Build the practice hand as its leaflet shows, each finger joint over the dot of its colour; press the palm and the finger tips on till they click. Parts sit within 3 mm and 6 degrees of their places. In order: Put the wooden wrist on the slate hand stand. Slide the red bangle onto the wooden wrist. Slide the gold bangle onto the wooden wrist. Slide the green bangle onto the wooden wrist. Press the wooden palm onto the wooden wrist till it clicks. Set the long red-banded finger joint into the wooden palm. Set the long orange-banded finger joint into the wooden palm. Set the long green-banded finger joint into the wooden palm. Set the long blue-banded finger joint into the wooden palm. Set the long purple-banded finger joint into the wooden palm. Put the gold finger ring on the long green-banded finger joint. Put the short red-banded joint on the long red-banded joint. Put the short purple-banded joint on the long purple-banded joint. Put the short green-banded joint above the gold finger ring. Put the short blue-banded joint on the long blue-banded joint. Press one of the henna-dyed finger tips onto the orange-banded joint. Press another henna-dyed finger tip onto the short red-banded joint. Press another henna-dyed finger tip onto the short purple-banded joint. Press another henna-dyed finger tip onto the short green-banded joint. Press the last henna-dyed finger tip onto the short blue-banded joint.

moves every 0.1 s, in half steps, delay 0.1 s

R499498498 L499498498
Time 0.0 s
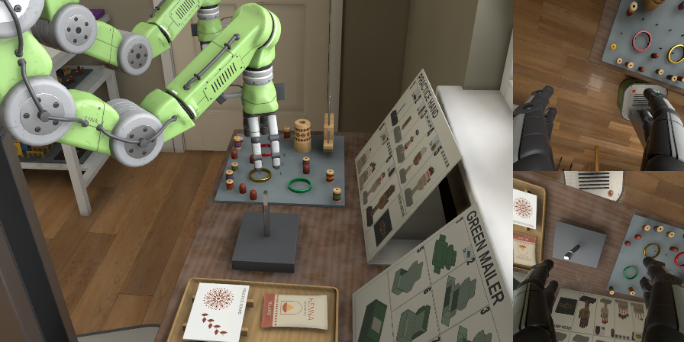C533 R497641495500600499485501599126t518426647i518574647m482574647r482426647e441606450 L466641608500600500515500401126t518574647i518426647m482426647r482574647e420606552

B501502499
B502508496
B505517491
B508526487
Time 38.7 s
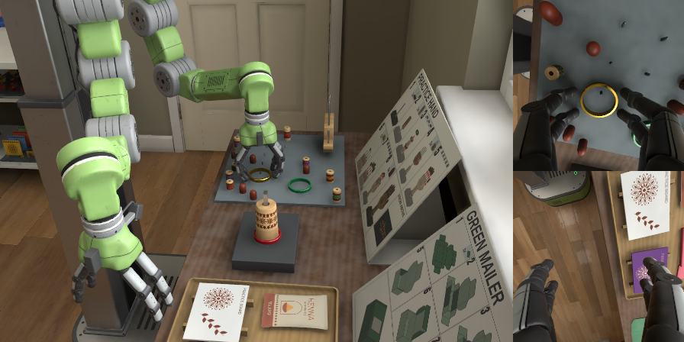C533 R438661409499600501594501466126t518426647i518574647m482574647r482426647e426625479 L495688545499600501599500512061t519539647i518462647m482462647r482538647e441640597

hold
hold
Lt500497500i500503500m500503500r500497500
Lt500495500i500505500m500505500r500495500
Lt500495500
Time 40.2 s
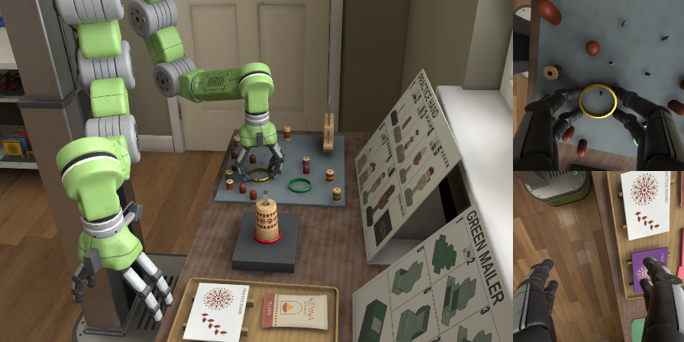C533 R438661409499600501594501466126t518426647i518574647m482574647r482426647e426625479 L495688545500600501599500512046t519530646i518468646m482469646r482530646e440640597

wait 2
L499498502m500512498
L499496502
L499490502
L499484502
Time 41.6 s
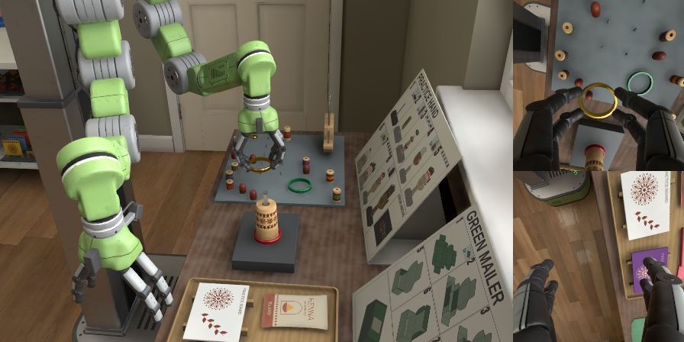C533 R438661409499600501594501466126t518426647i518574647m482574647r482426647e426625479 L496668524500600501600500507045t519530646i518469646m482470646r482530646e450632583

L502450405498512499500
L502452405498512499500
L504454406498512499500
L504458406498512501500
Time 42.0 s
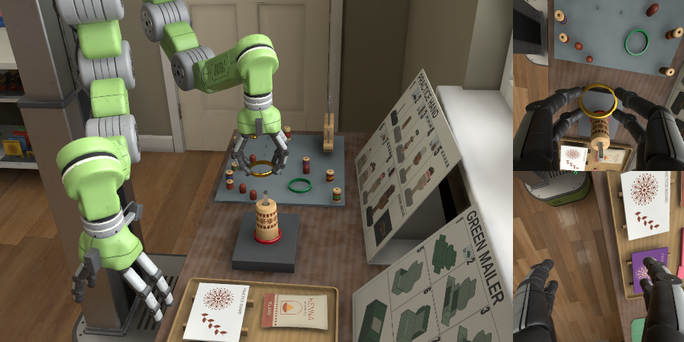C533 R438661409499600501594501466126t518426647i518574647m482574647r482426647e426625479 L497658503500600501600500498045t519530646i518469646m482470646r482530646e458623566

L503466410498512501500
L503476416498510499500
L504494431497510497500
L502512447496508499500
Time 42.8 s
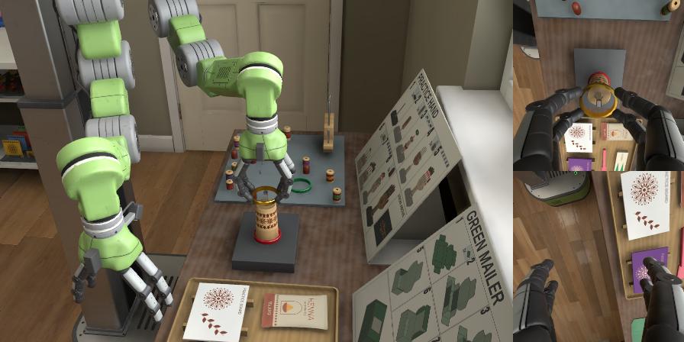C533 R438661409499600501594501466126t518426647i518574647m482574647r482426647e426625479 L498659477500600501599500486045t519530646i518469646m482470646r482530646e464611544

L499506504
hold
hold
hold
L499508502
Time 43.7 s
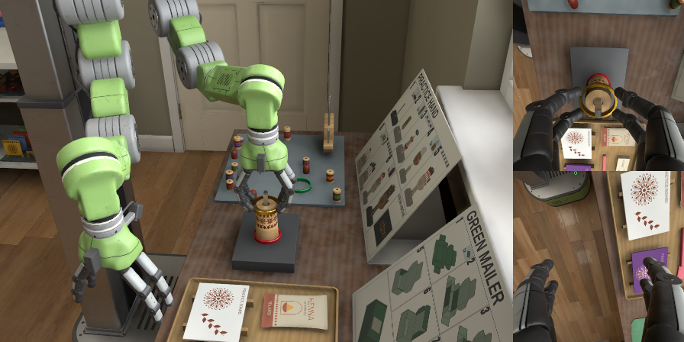C533 R438661409499600501594501466126t518426647i518574647m482574647r482426647e425625479 L498665477500600501599500486045t519530646i518469646m482470646r482530646e464613545

L498552501
L499542502
L499532502
L499520502
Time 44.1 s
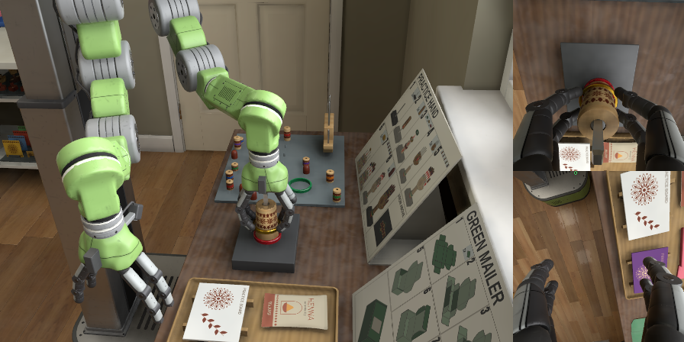C533 R438661409499600501594501466126t518426647i518574647m482574647r482426647e425625479 L498677476500600501599500486045t519530646i518469646m482470646r482530646e464615545

L499510502t499493499i500509499m500509498r500492499
L497504503t500498500i500503500m500503500r500497500
Lt500501500i500499500m500499500r500501500
Lt500501500i500499500m500499500r500501500
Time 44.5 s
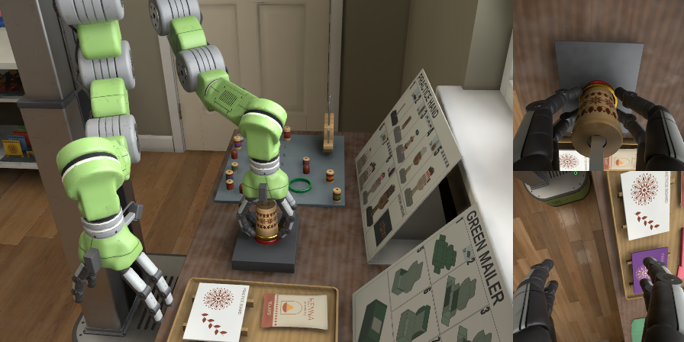C533 R438661409499600501594501466126t518426647i518574647m482574647r482426647e425625479 L498680476500600500599500486046t519531647i518469647m482470646r482530646e464615546

L499500502t500502500i500498500m500498500r500502500
Lt500502500i500498500m500498500r500502500
Lt500506500i500494500m500494500r500506500
Lt500508500i500492500m500492500r500508500
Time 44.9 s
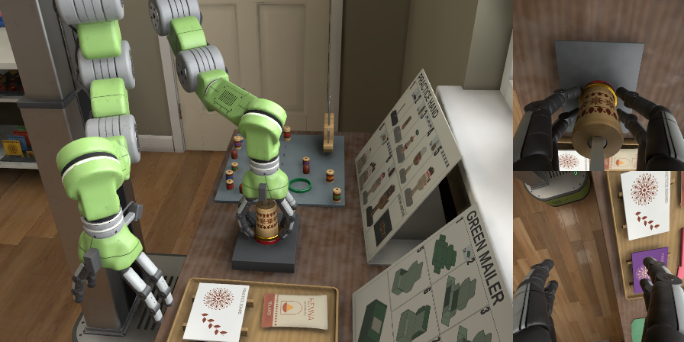C533 R438661409499600501594501466126t518426647i518574647m482574647r482426647e425625479 L498680476500600500599500486051t519533647i518466647m482467647r482533646e464616546

Li500494500m500493500r500507500
hold
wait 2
Lr500501500
hold
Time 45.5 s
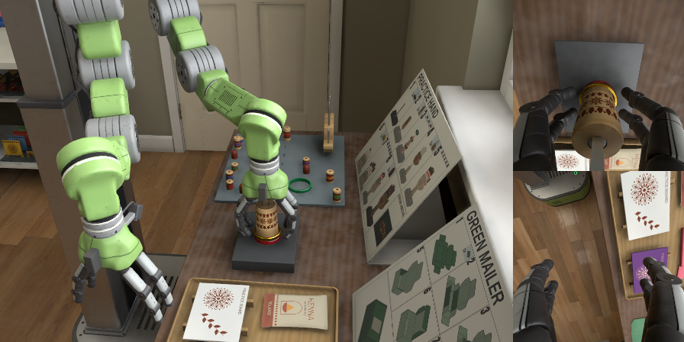C533 R438661409499600501594501466126t518426647i518574647m482574647r482426647e426625479 L498680476500600500599500486065t519541647i518459647m482459647r482540646e464616546

hold
L499488502
L499474502
L499454502
L498434501
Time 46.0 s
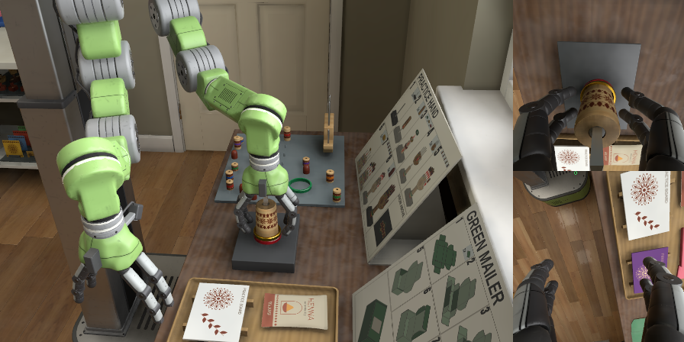C533 R438661409499600501594501466126t518426647i518574647m482574647r482426647e426625479 L498677477500600500599500486065t519541647i518459647m482459647r482541646e464615546

L498418501
L498412501
L499418504
L502432509t499501500i500499500m500499500r500501500
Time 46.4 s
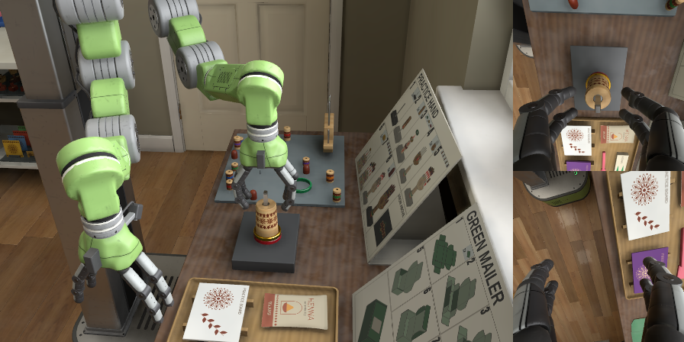C533 R438661409499600501594501466126t518426647i518574647m482574647r482426647e426625479 L498660476500600500599500486065t519541647i518459647m482459647r482541646e464613545

L511454530502502501500
L520476551
L527502571502504501500t500501500i500499500m500499500
L534522585502506501500
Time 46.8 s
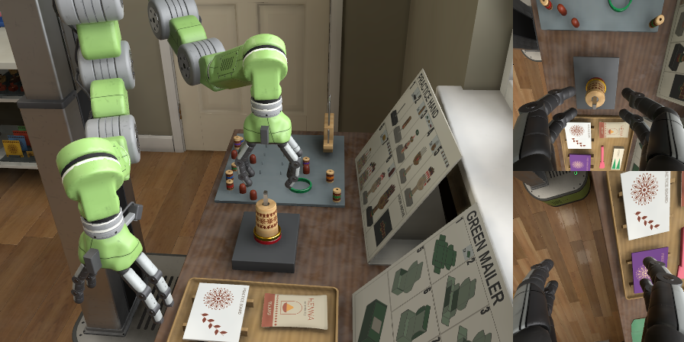C533 R438661409499600502594501466126t518426647i518574647m482574647r482426647e426625479 L502652484500600500599500485066t518541647i518459647m482459647r482541646e465612547

L534538592502506501500
L533548587500508500500
L532556585500508500500
L532558585502508501500
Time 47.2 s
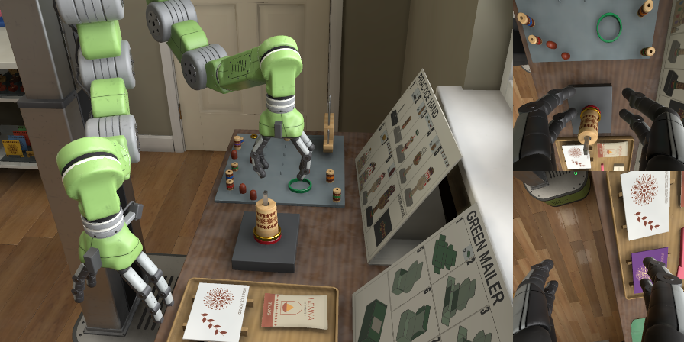C533 R438661409499600501594501466126t518426647i518574647m482574647r482426647e426625479 L509661502500600499598500479067t518542647i518458647m482458647r482541646e465620560

L532558583502508501500
L531556578501508498500
L527552569501508498500
L522544559500506500500
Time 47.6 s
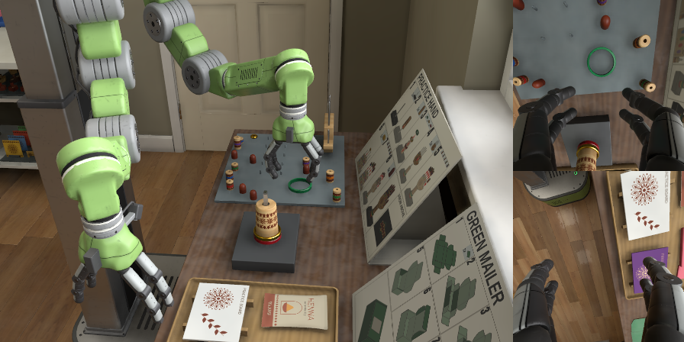C533 R438661409499600502594501466126t518426647i518574647m482574647r482426647e426625479 L516673520500600500596500473068t518542647i518458647m482458647r482541646e464628572

L516536550500504500500
L513526538
L508518525
L504510516
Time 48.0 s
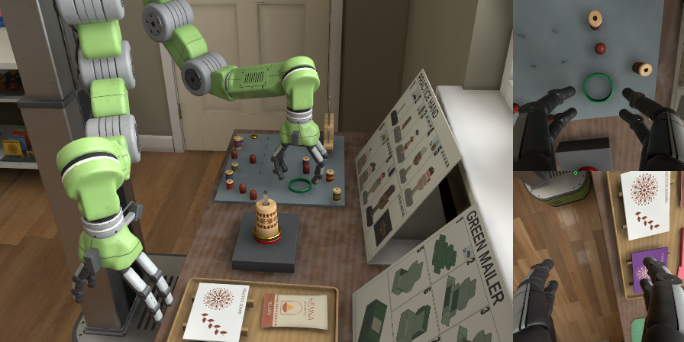C533 R438661409499600501594501466126t518426647i518574647m482574647r482426647e426625479 L520681529500600500596500471068t518542647i518458647m482458647r482541646e463632578

L502502509
hold
hold
hold
L498508501t500498500i500503500m500503500r500497500
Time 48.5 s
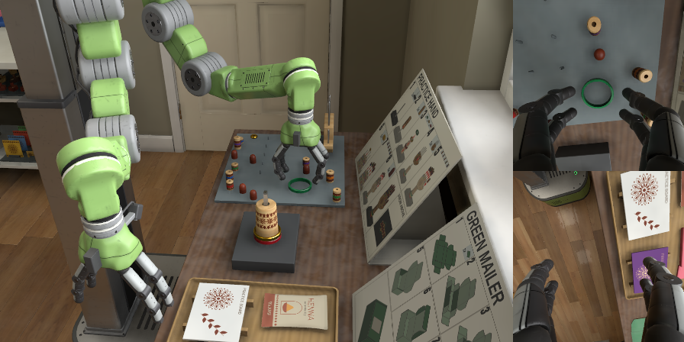C533 R438661409499600501594501466126t518426647i518574647m482574647r482426647e426625479 L521682531500600500596500471068t518542647i518458647m482458647r482541646e462632579

L497520503t500494499i500508499m500508499r500492499
L497526503500502500500t500498500i500502500m500502500r500498500
L497526503i500499500m500499500r500501500
L498520501
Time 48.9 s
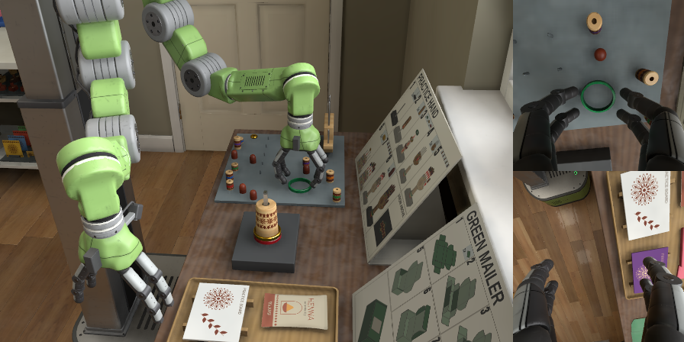C533 R438661409499600501594501466126t518426647i518574647m482574647r482426647e426625479 L520685531500600500595500470059t518538646i518463646m482463646r482537646e462633580

L498512501
L498504501
hold
Lt500497500i500503500m500503500r500497500
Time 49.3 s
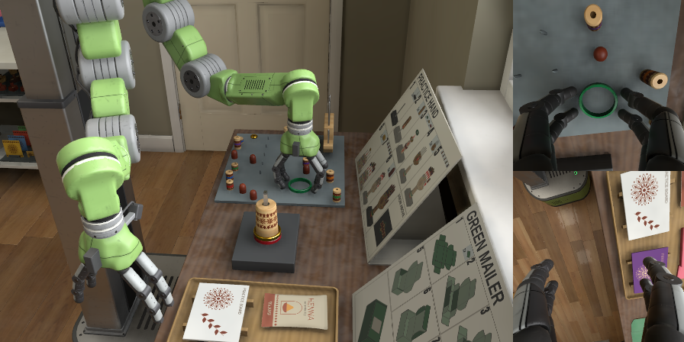C533 R438661409499600501594501466126t518426647i518574647m482574647r482426647e426625479 L520688531500600500595500470063t518540647i518461646m482461646r482539646e462634580

Lt500495500i500505500m500505500r500495500
L499500502t500495500
Lt500495500i500505500m500505500r500495500
Lt500495500i500505500m500505500r500495500
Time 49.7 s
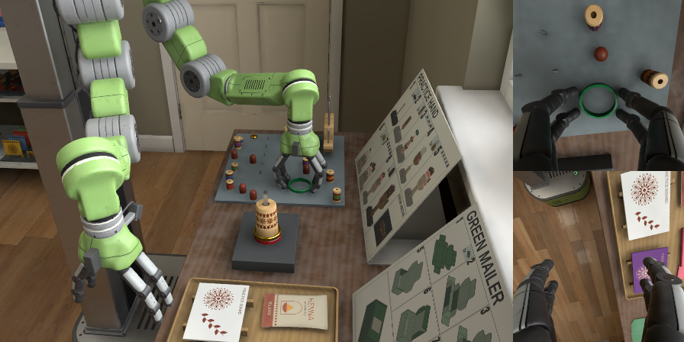C533 R438661409499600501594501466126t518426647i518574647m482574647r482426647e426625479 L520688531500600500595500470054t518535647i518464646m482464646r482535646e462634580

Lt500495500i500505500m500505500
Lt500495500i500505500m500505500r500496500
Lt500499499i500500501m500505500r500496500
Li500499500m500499500r500499500
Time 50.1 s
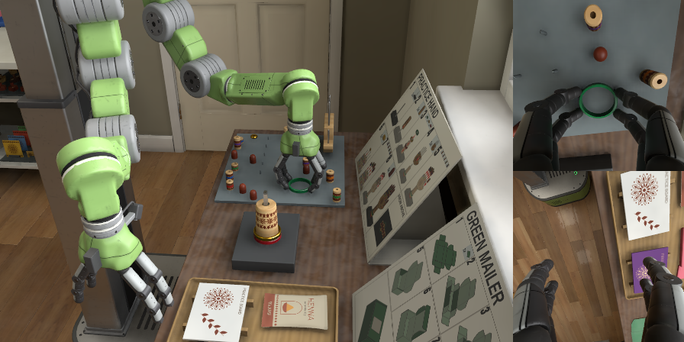C533 R438661409499600501594501466126t518426647i518574647m482574647r482426647e426625479 L520688531500600500595500470048t518531647i518467646m482468647r482531646e462634580

Lt500495499i500505499m500505499r500496499
Lt500491499i500511498m500510498r500491498
Lt500490498i500513497m500513497r500488497
Lr500489498
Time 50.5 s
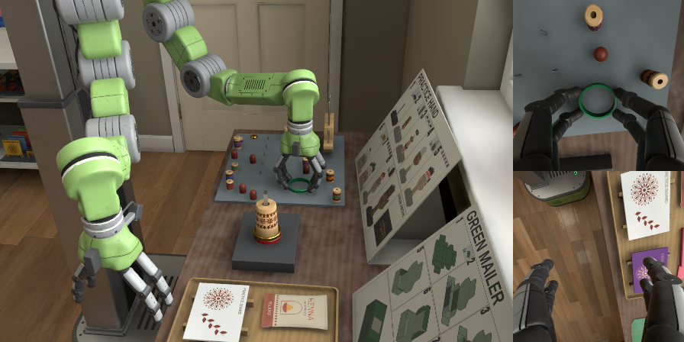C533 R438661409499600501594501466126t518426647i518574647m482574647r482426647e426625479 L520688531500600500595500470045t518529647i518468646m482469646r482529646e462634580

Lt500492498r500490498
L499498502i500512498
L499496502
L499490502
L498482501
L495466495
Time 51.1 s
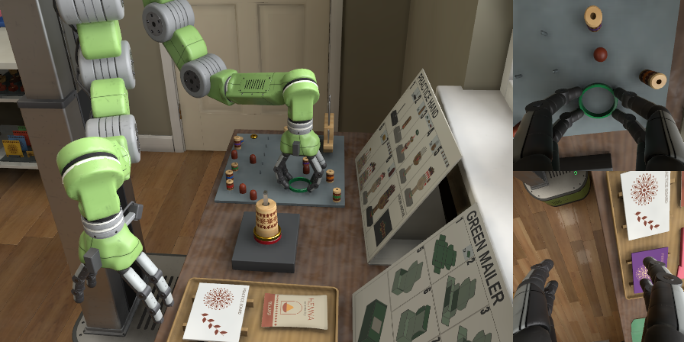C533 R438661409499600501594501466126t518426647i518574647m482574647r482426647e426625479 L520688531500600500595500470045t519529646i518468646m482470646r482529646e462634580

L492450483
L483438461500498500500
L474434442
L467434427502496501500
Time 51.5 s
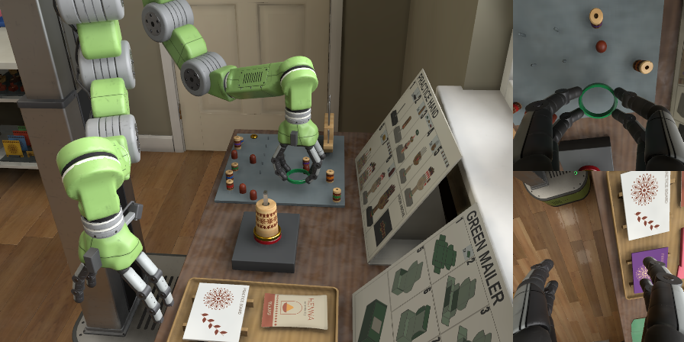C533 R438661409499600501594501466126t518426647i518574647m482574647r482426647e426625479 L519680528500600500595500470045t519529646i518469646m482470646r482529646e463631577

L463436420502494501500
L463438414500494500500
L463442412498492501500
L463446414498492501500
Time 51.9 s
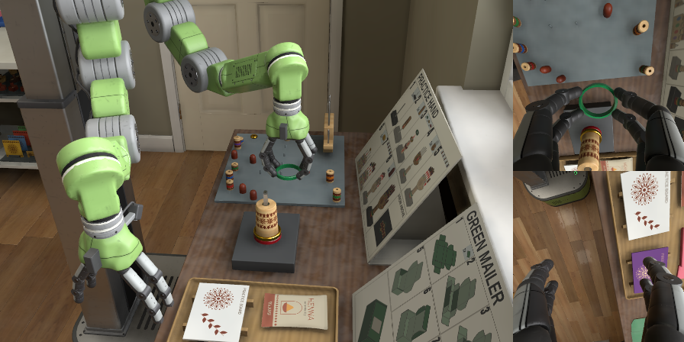C533 R438661409499600501594501466126t518426647i518574647m482574647r482426647e426625479 L511664509501600501597500474044t519529646i518469646m482470646r482529646e464624566

L462450416500492500500
L462458416500492500500
L465468421498492499500
L470488432498494499500
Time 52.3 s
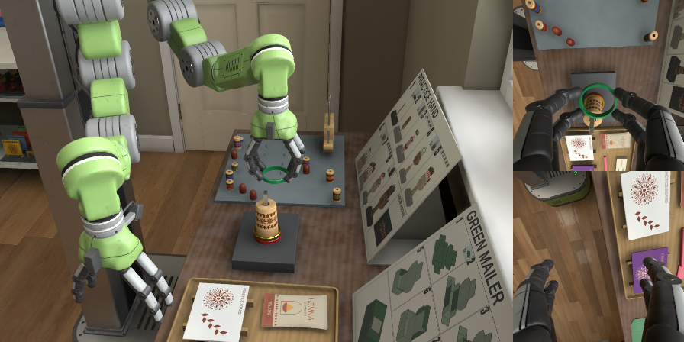C533 R438661409499600501594501466126t518426647i518574647m482574647r482426647e426625479 L503654489500600501598500480044t519529646i518469646m482470646r482529646e465614552

L474508448498494499500
L485530471
L494542490498496501500
L498534501
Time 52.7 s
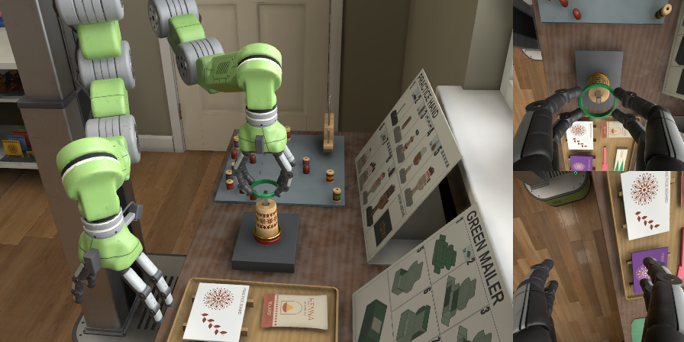C533 R438661409499600501594501466126t518426647i518574647m482574647r482426647e426625479 L498655477500600502599500485044t519529646i518469646m482470646r482529646e464611544

L499518504498500499500
L499506504
hold
L499498504498500499500
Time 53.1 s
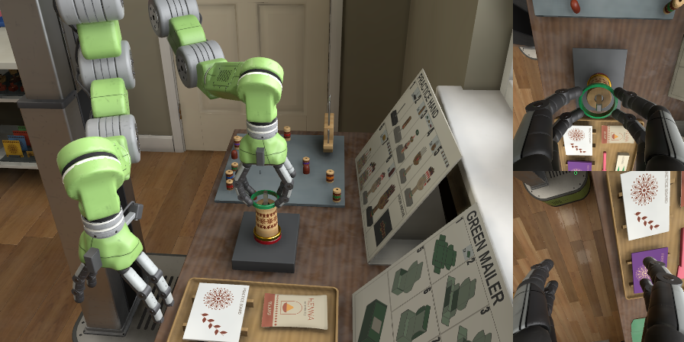C533 R438661409499600501594501466126t518426647i518574647m482574647r482426647e426625479 L498660477500600501599500485044t519529646i518469646m482470646r482529646e464612544

hold
hold
L500508500
L501520498
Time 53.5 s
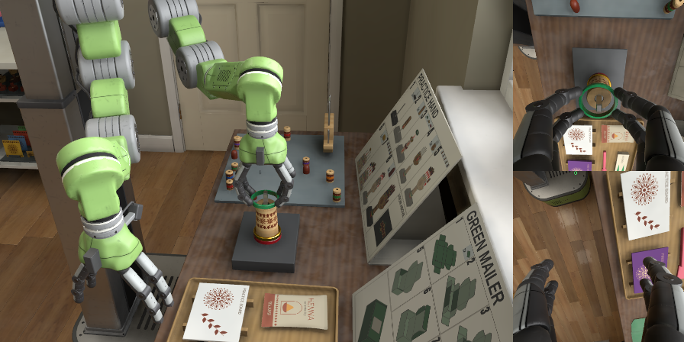C533 R438661409499600501594501466126t518426647i518574647m482574647r482426647e425625479 L498660477500600500599500485044t519529646i518469646m482470646r482529646e464613545

L500536500
L499550502
L499552502
L499548502
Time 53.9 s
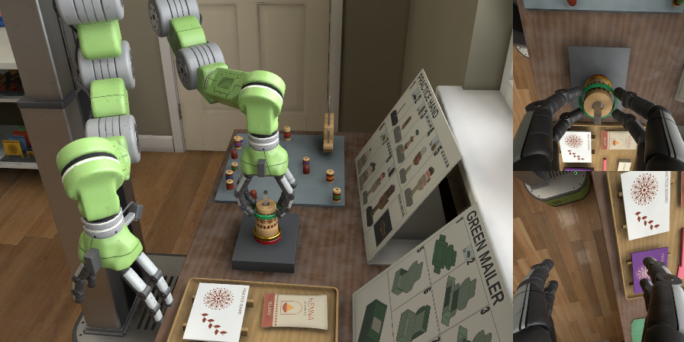C533 R438661409499600501594501466126t518426647i518574647m482574647r482426647e426625479 L498668477500600501599500485044t519529646i518469646m482470646r482529646e464614545

L497540503
L497532503
L499520502
L499510502t500494499i501509499m501509499r501493499
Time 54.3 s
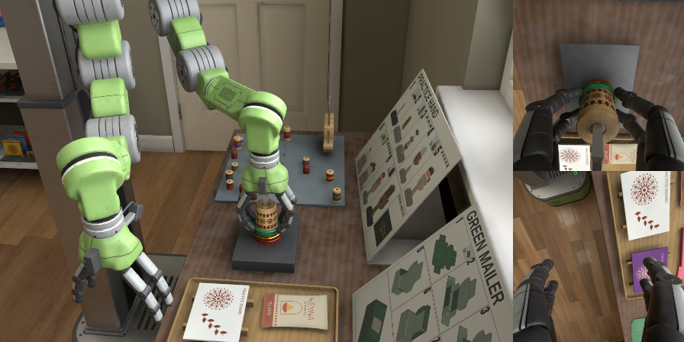C533 R438661409499600501594501466126t518426647i518574647m482574647r482426647e425625479 L498678477500600501599500485044t519529646i518469646m482470646r482529646e464615546

Lt500498500i500503500m500503500r500497500
Lt500501500i500499500m500499500r500501500
Lt500501500i500499500m500499500r500501500
Lt500502500i500498500m500498500r500502500
Lt500502500i500498500m500498500r500502500
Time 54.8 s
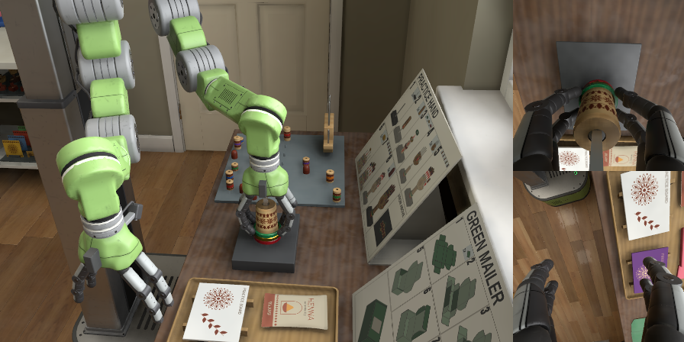C533 R438661409499600501594501466126t518426647i518574647m482574647r482426647e426625479 L498679477500600500599500485047t519531647i518467646m482469646r482530646e464616546

Lt500506500i500494500m500494500r500506500
L498498501t500509500i500491500m500491500r500509500
Li500494500m500493500
hold
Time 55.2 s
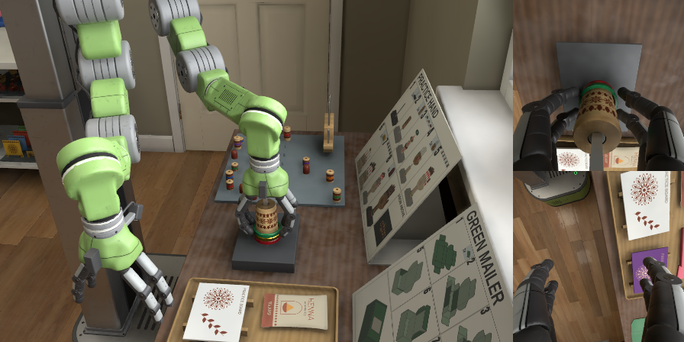C533 R438661409499600501594501466126t518426647i518574647m482574647r482426647e426625479 L498679477500600500599500485059t519537647i518462647m482463646r482536646e464616546

hold
hold
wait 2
L499488502
L499472502
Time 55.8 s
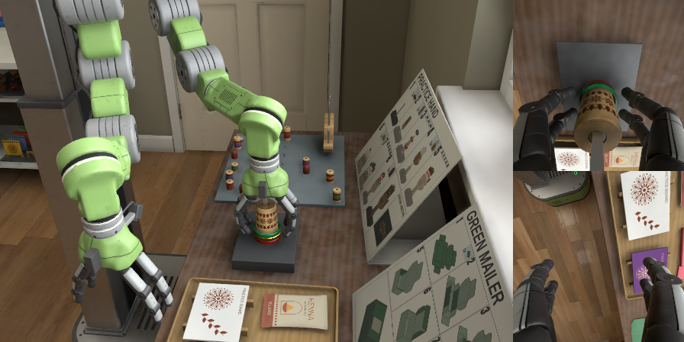C533 R438661409499600501594501466126t518426647i518574647m482574647r482426647e426625479 L498679477500600500599500485065t519541647i518459646m482459646r482540646e464616546

L499450502
L499430502
L499416502
L499410504
